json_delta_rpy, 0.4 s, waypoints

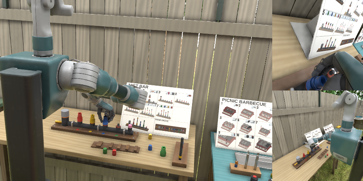R 528 -94 87, 1 0 -100, 60 -80 0, 24, tips 15 26 124, 24 64 125, 6 66 125, -10 43 56, -22 42 51. Base. Camera -869 -568 745, 93 20 -30, 22 -97 5

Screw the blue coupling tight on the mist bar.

{"arm": {"position": {"x": -1.2, "y": -0.4, "z": 0.0}, "rotation": {"roll": 0.0, "pitch": 0.3, "yaw": 0.2}, "grip": 0.31, "thumb": {"thumb_x": -0.2, "thumb_y": -4.0, "thumb_z": 0.2}, "index": {"index_x": 0.2, "index_y": 3.8, "index_z": 0.2}, "middle": {"middle_x": 0.7, "middle_y": 3.5, "middle_z": 0.2}, "ring": {"ring_x": -0.1, "ring_y": 0.3, "ring_z": -0.1}, "little": {"little_x": 0.4, "little_y": 0.0, "little_z": -0.1}}, "base": {"forward": -0.1, "left": -0.1, "turn_left": 0.0}}
